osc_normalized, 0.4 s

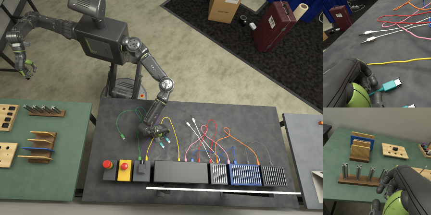R 361 -347 231, 4 38 -93, 100 -7 1, 4, tips 17 33 106, 18 61 108, 6 44 74, -10 40 66, -21 39 59. L 450 556 16, 22 31 -93, 83 -56 1, 4, tips 17 -33 106, 18 -61 108, 7 -43 74, -10 -40 66, -21 -39 59. Base. Camera 779 558 1258, -40 -6 -92, -28 96 6

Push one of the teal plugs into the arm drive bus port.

[0.000, 0.002, 0.001, 0.000, 0.000, 0.000, 0.92, 0.000, 0.000, 0.000, 0.000, 0.000, 0.000, 0.000, 0.000, 0.000, 0.000, 0.000, 0.000, 0.000, 0.000, 0.000, -0.005, 0.037, -0.118, 0.001, 0.003, -0.012, 0.92, 0.000, 0.000, 0.000, 0.000, 0.000, 0.000, 0.000, 0.000, 0.000, 0.000, 0.000, 0.000, 0.000, 0.000, 0.000, 0.000, 0.000, 0.000]
